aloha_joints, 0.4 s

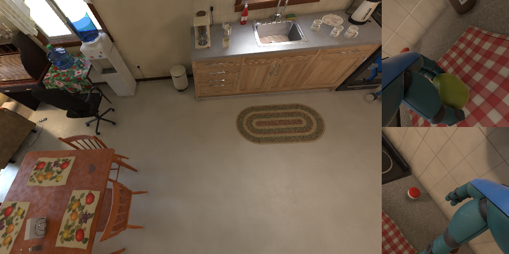R joints 43 74 -20 117 66 -86 44, 557 -295 1249, 0 0 -100, 100 0 0, 96, tips 15 -12 123, 21 106 124, 4 106 125. L joints 54 1 -71 80 18 -74 65, 485 -214 955, 0 0 -100, -92 39 0, 56, tips 15 -10 124, 22 -80 125, 4 -82 125. Torso joints 769. Base. Camera -528 2863 2206, 47 -1 -88, -25 -96 -12
[0.948, 0.015, -1.239, 1.402, 0.309, -1.294, 1.140, 0.58, 0.015, -0.010, 0.124, 0.022, -0.080, 0.125, 0.004, -0.082, 0.125, 0.755, 1.291, -0.347, 2.042, 1.152, -1.509, 0.764, 1.00, 0.015, -0.012, 0.123, 0.021, 0.106, 0.124, 0.004, 0.106, 0.125, 0.769, 0.000, 0.000, 0.000]

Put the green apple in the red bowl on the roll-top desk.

[1.025, 0.092, -1.144, 1.602, 0.378, -1.471, 1.132, 0.43, 0.016, -0.032, 0.122, 0.021, -0.067, 0.123, 0.004, -0.073, 0.123, 0.758, 1.289, -0.349, 2.043, 1.150, -1.511, 0.766, 1.00, 0.015, -0.012, 0.123, 0.021, 0.106, 0.124, 0.004, 0.106, 0.125, 0.769, 0.000, 0.000, 0.000]
